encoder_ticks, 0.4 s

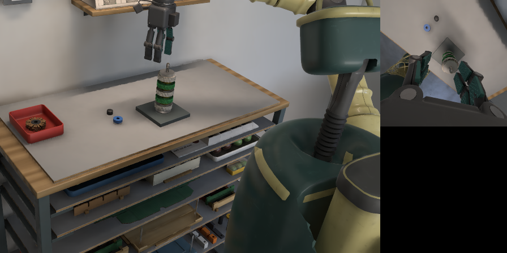R joints 126 17 81 90 -55 -93 30, 669 102 232, 0 0 -100, 65 -76 0, 64. Torso joints 455. Camera -475 659 756, 73 -45 -52, -46 -88 12
3486,2242,2970,3067,1418,990,2388,64,455

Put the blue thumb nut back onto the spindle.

3460,2206,3004,3041,1400,974,2225,48,456
